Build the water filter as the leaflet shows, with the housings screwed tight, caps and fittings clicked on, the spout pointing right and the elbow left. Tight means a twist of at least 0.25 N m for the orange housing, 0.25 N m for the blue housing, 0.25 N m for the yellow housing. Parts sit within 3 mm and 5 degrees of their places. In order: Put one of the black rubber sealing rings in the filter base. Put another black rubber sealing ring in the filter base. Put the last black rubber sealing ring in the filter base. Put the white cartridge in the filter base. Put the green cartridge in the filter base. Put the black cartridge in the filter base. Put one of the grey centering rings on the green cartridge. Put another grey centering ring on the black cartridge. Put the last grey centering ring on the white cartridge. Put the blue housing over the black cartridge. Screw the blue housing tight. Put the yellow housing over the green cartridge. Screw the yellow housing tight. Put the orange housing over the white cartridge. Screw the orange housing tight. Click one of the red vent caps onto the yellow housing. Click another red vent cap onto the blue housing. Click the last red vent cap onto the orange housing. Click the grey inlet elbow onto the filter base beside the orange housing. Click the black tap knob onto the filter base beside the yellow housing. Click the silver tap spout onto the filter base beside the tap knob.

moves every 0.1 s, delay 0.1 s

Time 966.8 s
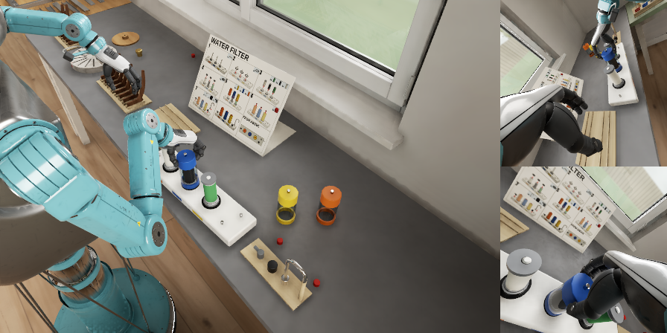C547 R452696447499600500585500553049t514513624i524577625m507577625e438678367 L395675508500600501401500517062t515492625i524415626m506415626e301617508

R501500500500503500500
R501501500500503500500
R501501500500503500500
R501501500500504500500
R501501500500504500500
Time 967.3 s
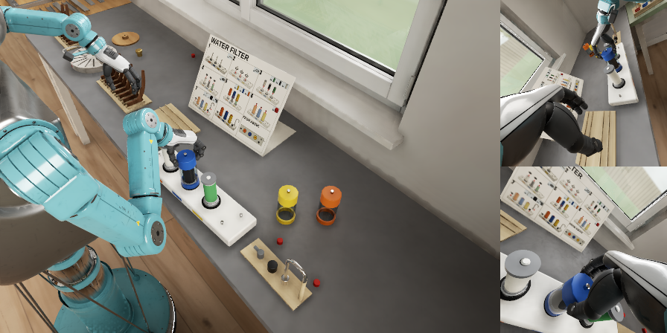C547 R452696447499600501587500550049t513512624i524576625m507577625e438679368 L395675508500600501401500517062t515492625i524415626m506415626e301617508

hold
R501500500500502500500t507529495
hold
R501500500500502500500
Rt508529495
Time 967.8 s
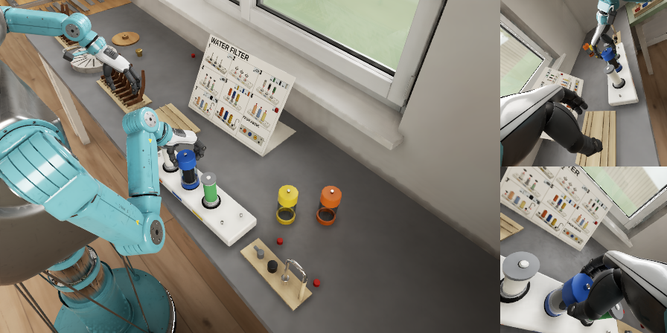C547 R452696447499600501588500547049t513512624i524576625m507577625e437679368 L395675508500600501401500517062t515492625i524415626m506415626e301617508

R501500500500502500500
R501500500500502500500
R500501500500502500500
R500501500500502500500
R500500500500502500500t509529494m499487497
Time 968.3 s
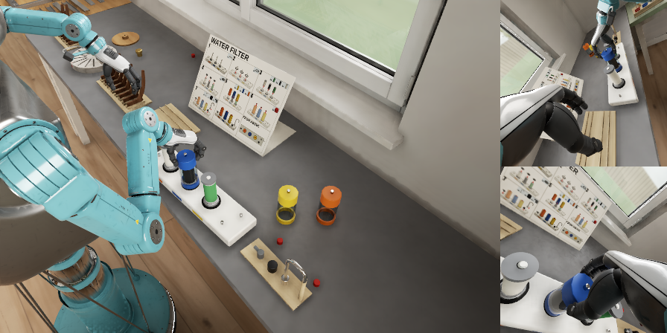C547 R452696447499600500589500546049t513512624i524576625m507577625e437679369 L395675508500600501401500517062t515492625i524415626m506415626e301617508

R500500500500502500500
hold
R500500500500502500500
hold
R500500500500500500500
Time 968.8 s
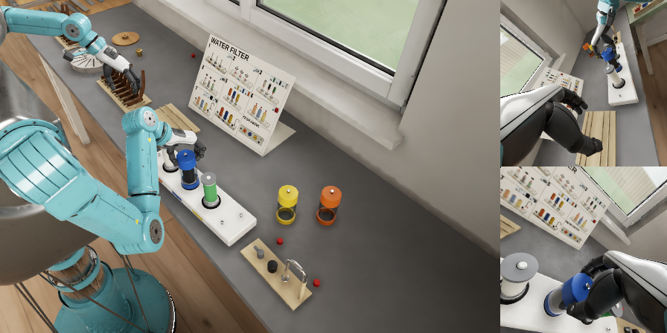C547 R452696447499600500590500545049t514512624i524576625m507577625e436679369 L395675508500600501401500517062t515492625i524415626m506415626e301617508

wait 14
Rt506519498i498491499m500491498
Rt501504500i500498500m500498500
Rt500499500i500501500m500501500
Rt500499500i500501500m500501500
Rt501499500i500502500m500502500
Rt501498500i500502500m500502500
Rt501495500i500507500m500508500
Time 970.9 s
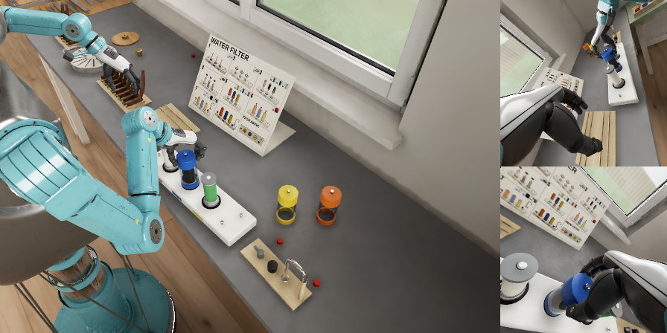C547 R452696447499600500590500545054t514510624i524578625m507579626e436679369 L395675508500600501401500517062t515492625i524415626m506415626e301617508

Rt501490500i500512500m500512500
Ri500512500m500512500
Rt500495500
hold
hold
